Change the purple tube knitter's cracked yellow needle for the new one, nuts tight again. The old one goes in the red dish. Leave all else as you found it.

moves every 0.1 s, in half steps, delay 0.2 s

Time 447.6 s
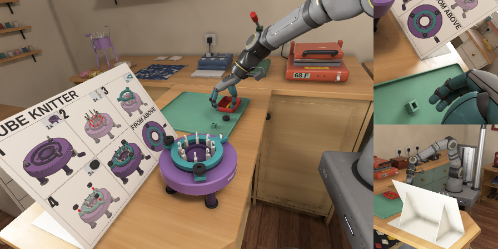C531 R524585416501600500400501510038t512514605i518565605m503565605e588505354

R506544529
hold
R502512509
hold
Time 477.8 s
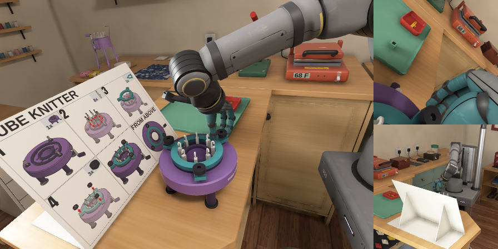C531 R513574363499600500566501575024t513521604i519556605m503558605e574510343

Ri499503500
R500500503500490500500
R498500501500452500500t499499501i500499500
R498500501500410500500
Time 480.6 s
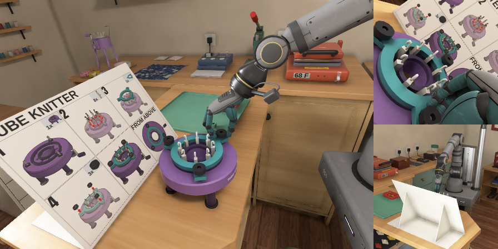C531 R514574361501600500401501510022t513521605i518557606m503556606e610499343

R500502503500548500500t502521493i499490496m501495497
R498500501500562500500t502522493i499488496m501493497
R498498501500568500500
R497498503501570502500t502518494
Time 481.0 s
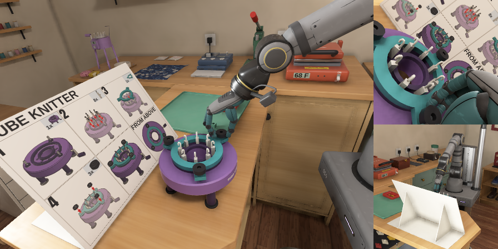C531 R514574361501600500404501526020t512523604i518556605m504556605e611499342

R497498503501576502500t502515496i500491498m500494498
R497498503501588502500
R497498503500602503500t502514496i500492498
R497498503500610503500t502516495i499490497
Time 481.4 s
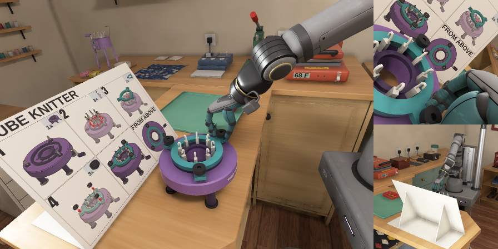C531 R513574362501600500421501562020t513523604i518556605m504556605e609499341

R498498501501614502500t502518494m500493497
R498498501501614502500t502520493i499488496m500492497
R500498503501614502500
R500498503500614500500
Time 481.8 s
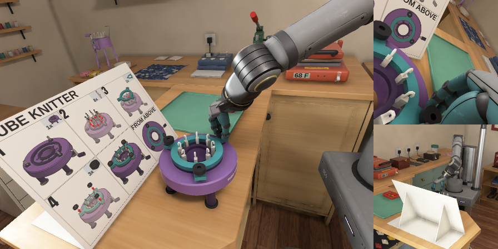C531 R513574362500600499470501596020t513523604i518555605m503556605e599500341

R503498503500614500500
R503498503500614500500
R503498503500600500500
R501498502499568498500
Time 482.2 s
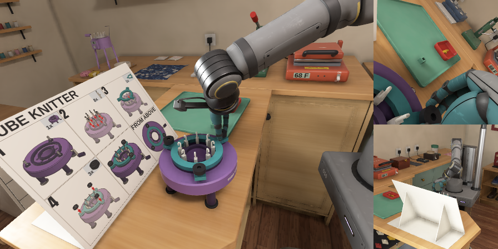C531 R513574363499600500533501594019t512524604i519555605m503556605e584505342

hold
hold
hold
hold
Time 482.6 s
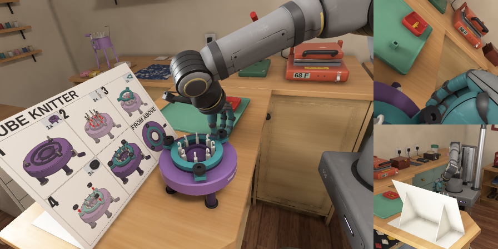C531 R513574363499600500565501576019t512524604i519555605m503556605e575510343

R503498500500500500500t503517495i499490497m501493498
Rt501507498i499496499m500497499
Rt499500500i500501500m500501500
Rt499499500i500501500
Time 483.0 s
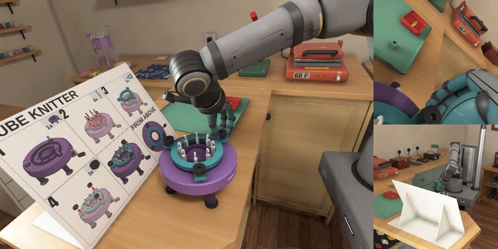C531 R513574363499600500566501575020t513523604i519555605m503556605e574510343

Rt499499500i500502500m500502500
Rt500498500i500502500m500503500
Rt500496500i500504500m500505500
Rt500493500i500507500m500505500
Rt500495500i499505500
hold
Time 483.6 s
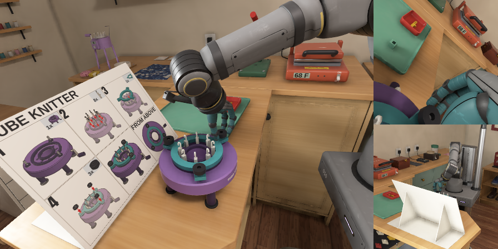C531 R513574363499600500566501575027t513520605i519559605m503560605e574510343

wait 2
Rm501500500
hold
R498500501500498500500
R498500501500464500500
R498498501500420500500
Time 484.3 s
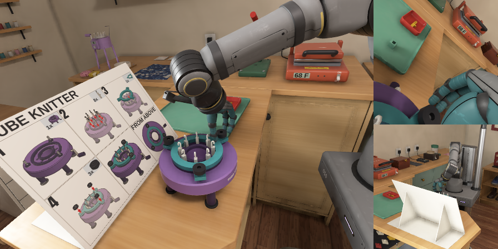C531 R513574363499600500566501575036t513515605i518564605m504563605e574510343

R500498500500384500500
R500498500500366500500
R499498498502360499500
R500498497503360500500
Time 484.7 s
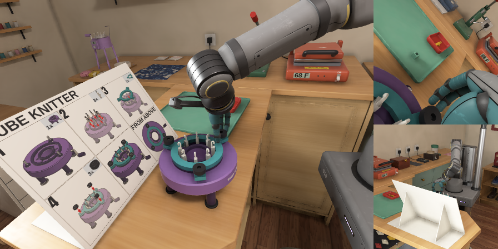C531 R513574363499600499528501596036t513515605i518564605m504563605e581506342

R502498499501358502500
R502498499500360500500
R503498500500368500500
R501498502500380500500
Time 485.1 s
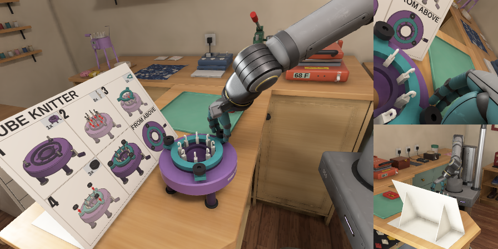C531 R513574362501600499451501587036t513515605i518564605m504563605e599500341

R500496503500392503500
R498496504500402503500
R495496504498422504500
R495496504500452503500
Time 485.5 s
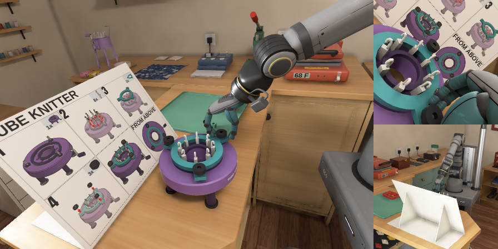C531 R514575361502600500407502537036t513515605i518564605m504563605e610499341

hold
hold
hold
hold
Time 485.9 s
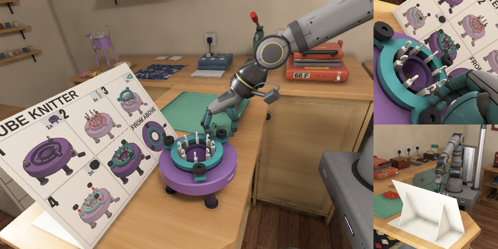C531 R513574361501600500401501511036t513515605i518564605m504563605e610499343

Rt500503500i500497500m500497500
Rt500506500i500495500m500495500
Rm500495500
Rt500505500i500495500m500495500
Rt500505500i500495500m500495500
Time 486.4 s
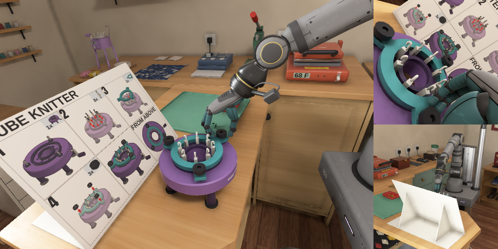C531 R513574361501600500401501510029t513518605i518560605m504560605e610499343

Rt500500499i500495500m500495500
R498500501500504500500t500499500i500495500m500499500
R498500501500522500500t500506499i500498499m500498499
R500500500500542500500t501515497i500494498m500496498
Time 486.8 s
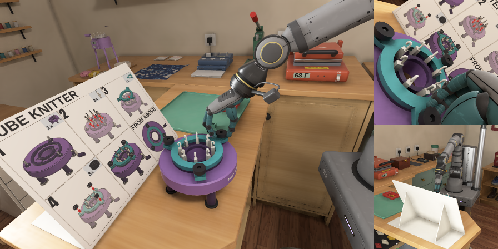C531 R513574361501600500401501510023t513520605i518556606m504556606e610499343

R500500500500558500500t502522493i499490496m500493497
R498500501500566500500t503522493i499488496
R497500503501570502500i499487496m500491497
R497500503501572502500
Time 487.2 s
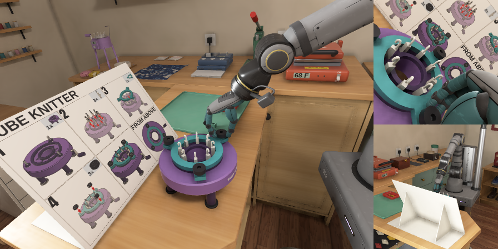C531 R513574361501600500405501532020t511523604i518555605m504556605e611499342

R497500503501584502500
R498500504500598503500
R498500504501608502500
R498500504501614502500
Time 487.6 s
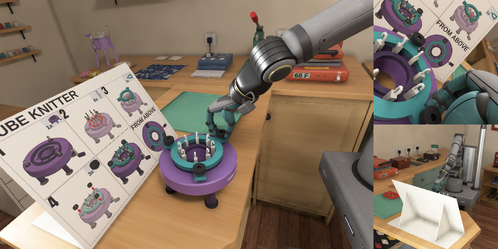C531 R513574362501600499427501568020t512523604i518555605m503556605e608499340

R500500503501614502500
R500500503501614502500e408524501
R500500503500614500500
R501500502500614500500
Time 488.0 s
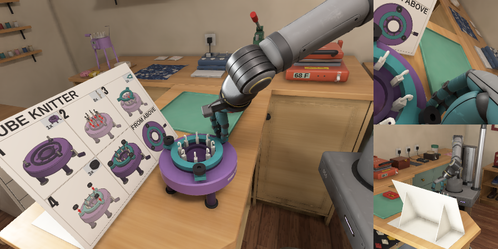C531 R513574362500600499481501598020t512523604i518555605m503555605e596501342

R501500502500614500500
R501500502500608500500
R501500502502578499500
hold
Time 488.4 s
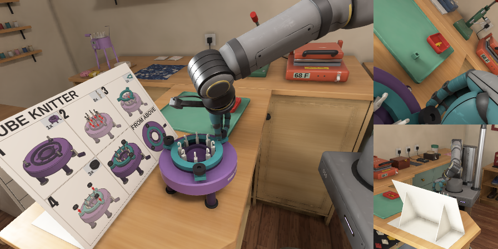C531 R513574363499600499544501590020t512523604i518555605m503555605e581506342

hold
hold
hold
hold
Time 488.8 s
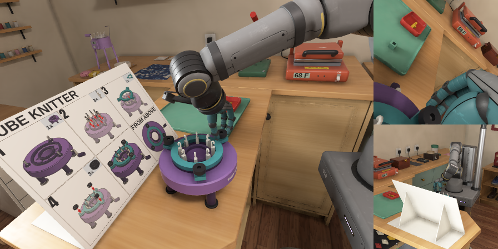C531 R513574363499600501566500575020t512523604i518555605m503555605e574510342

hold
hold
R503500500
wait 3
Rt502511497i499493498m500497499
Rt499500500i500499500m500500501
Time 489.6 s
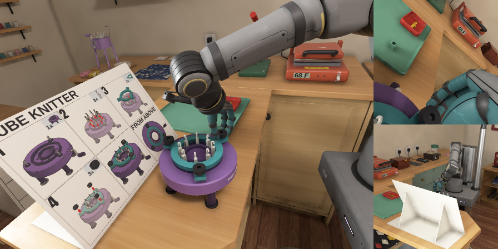C531 R513574363499600500566500575020t513523604i518555605m503555605e574510342

Rt500499500i500501500m500501500
Rt499499500i500502500m500502500
Rt500499500i500502500m500502500
Rt500498500i500503500m500503500
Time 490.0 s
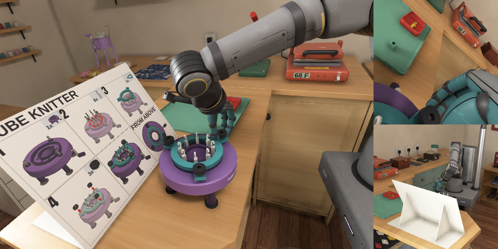C531 R514574363499600500566500575023t513520605i518557605m503556606e574510342

Rt500493500i500506500m500507500
Rt500495500
hold
hold
hold
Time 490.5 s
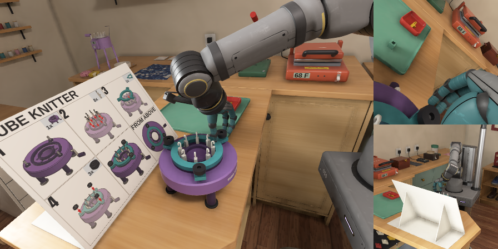C531 R514574363499600500566500575035t513515605i518563605m503563606e574510342

hold
R498500501498476501500
R498500501498434501500
R500498500500394500500
R502498499500370500500
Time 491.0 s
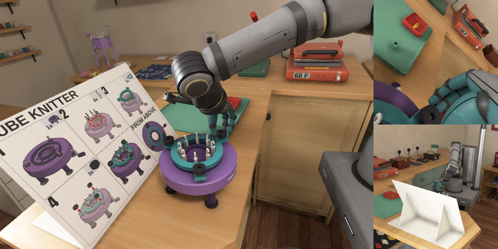C531 R513574363499600500561501579036t513515605i518563605m503563606e575510342

R502498499502362499500
R500498500502360499500
R500500497502358499500
R500500497500358500500
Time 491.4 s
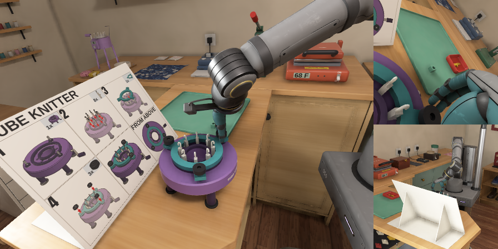C531 R513574362500600499495501600036t513515605i518563605m503563606e589503341

R502498499500364500500
R502498499498376501500
R500496503500390503500
R498496504500400503500
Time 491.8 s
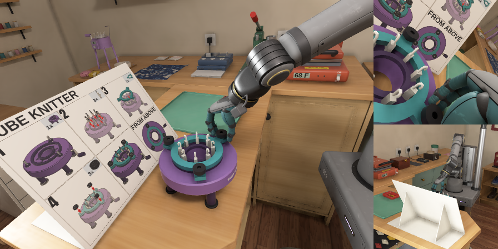C531 R514575361502600499426502567036t513515605i518563605m503563606e606499341

R496496501501414504500
R494496502501442504500
hold
R498498504500488500500
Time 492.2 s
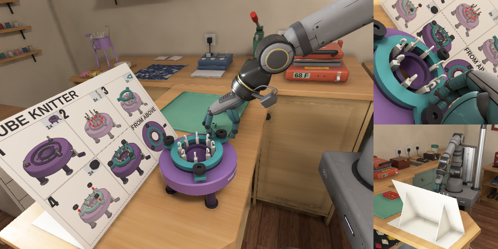C531 R514575361501600500402501519036t513515605i518563605m503563606e611499342

hold
R500500500
Rt500503500i500499500m500498500
Rt500507500i500495500m500494500
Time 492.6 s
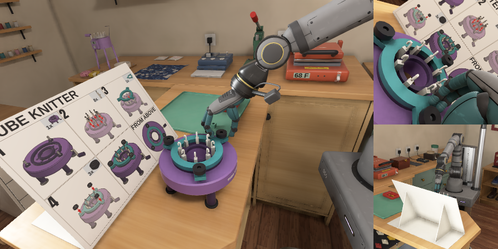C531 R514574361501600500401501510036t513515605i518563605m503563606e611499343

hold
Rt500506500i500495500m500494500
Rt500505500i500495500m500494500
Rt500500499i500495500m500494500
Rt500499500i500495500m500499499
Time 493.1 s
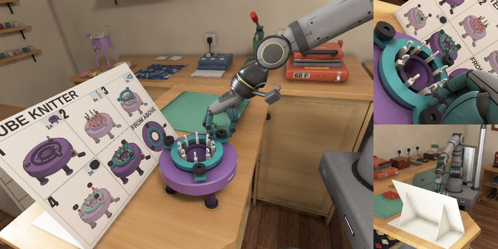C531 R514574361501600500401501510025t513521605i518559605m503558606e611499343

R500500503500516500500t500507498i500497499m501497498
R501500502500536500500t501516496i499493497m501495497
R501500502500556500500t502523493i499489496m501492497
R498500501500566500500t501517495i499491497
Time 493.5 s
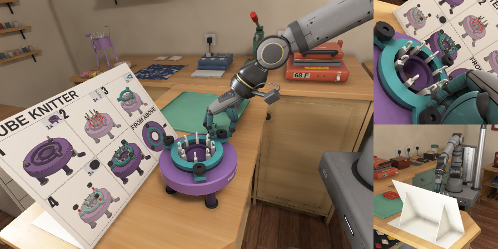C531 R514574361501600500401501512022t513521605i518555606m503556606e611499343

R500500503500570500500t501514496
R500500503501570502500t501516495i499489497m500491497
R500500503501580502500t502518494i499488496m500490497
R500500503501594502500
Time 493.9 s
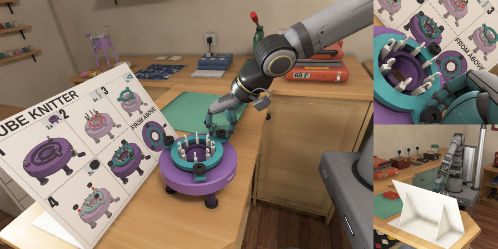C531 R514574361501600500410501543019t513524604i518555605m504557606e610499341

R501500504501606502500
R501500504501612502500
R501500504501614502500
R503500503500614500500
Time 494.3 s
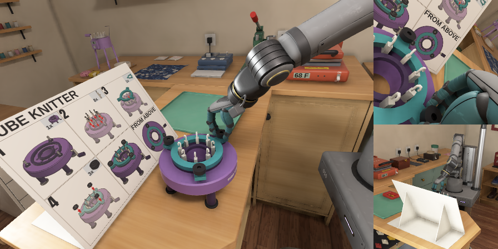C531 R513574361501600499440501580019t514524604i518555605m503556606e604499341

R503500503500614500500
R503500503500614500500
R504500502500614500500
R506500501500614500500
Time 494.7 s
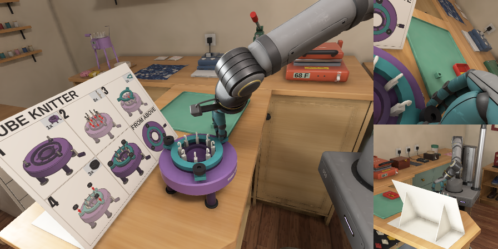C531 R513574362499600499500501600019t515524604i517555605m503555606e590502342

R506500501500588500500t499519494m500492497
R504500499500554500500
hold
R504500499499506498500
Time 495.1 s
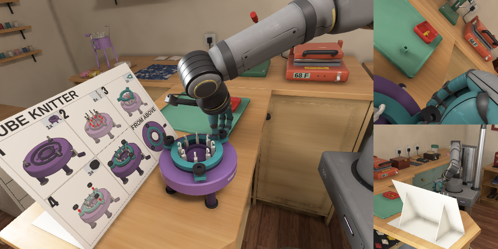C531 R513574363499600500558501581018t515524604i517555605m503555606e576509343

hold
hold
Rt498519493i500489497
Rt498513496i500493498m501495498
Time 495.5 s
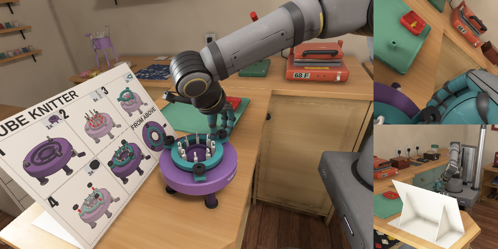C531 R513574363499600500566500575019t515524604i517555605m503555605e574510343

Rt500503500i500498500m500499500
Rt500499500i499501500m500501500
R502500499t500499500i499502500m500502500
Rt499499500i499502500m500502500
Rt499498500i500503500m500503500
Rt498493500i500507500m500507500
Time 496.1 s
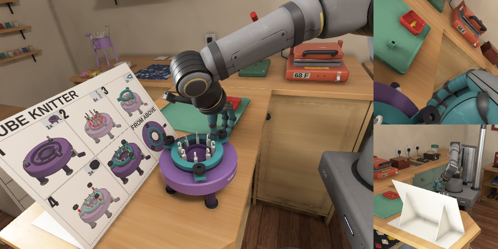C531 R514574363499600500566500575023t516521605i517557605m503556606e574510343

Rt497492500i500508500
Rt498495499i500505500
Ri500501500
R498498501500488500500t499500500
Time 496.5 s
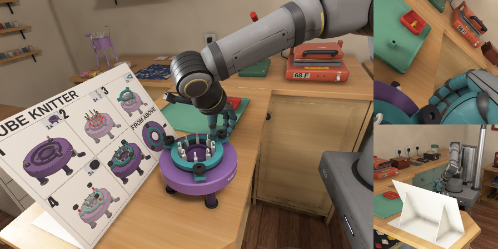C531 R514575363499600500566501575036t514515605i517564605m503563606e574510343

R498498501500448500500
R498500501500406500500t500501500
R500498500500376500500t500501500
R500498500500362500500
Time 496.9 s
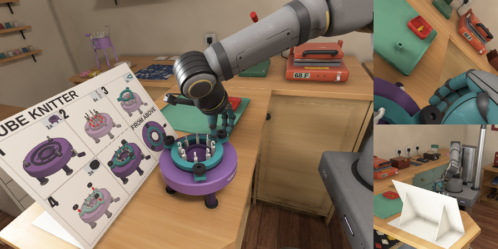C531 R513575363499600500554501584037t513514605i517564605m503564606e576509343

R499498498500358500500
R500500500500358500500
R502500499500358500500
R502500499501362502500
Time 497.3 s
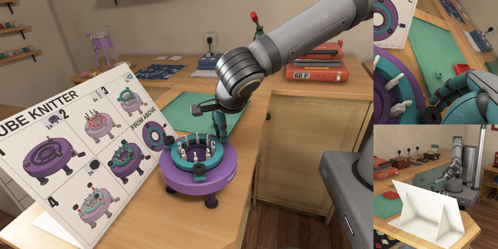C531 R513575362500600499481501598036t513515604i517564605m503564606e592502342

R503498500501372502500
R500496500500386503500
R500496503500398503500
R497496503500408503500i501500500
